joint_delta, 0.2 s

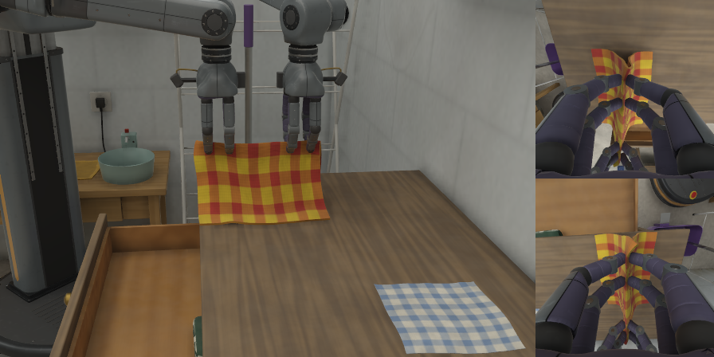R joints 81 22 -92 64 -95 81 89, 690 -31 927, 0 0 -100, -68 73 0, 1, tips 22 -5 176, 22 15 176, -22 13 176, -22 -7 177. L joints 86 2 -121 17 -61 77 -33, 817 88 927, 0 0 -100, 70 -71 0, 1, tips 22 8 175, 22 -12 175, -22 -11 175, -22 9 176. Torso joints 703. Camera 1467 -866 1314, -57 73 -38, 79 62 1

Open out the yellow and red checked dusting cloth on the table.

R506501501504501507500499t500534478i500450467m500451466r500549463 L513517504532499497513499t500467479i500547468m500546468r500453466
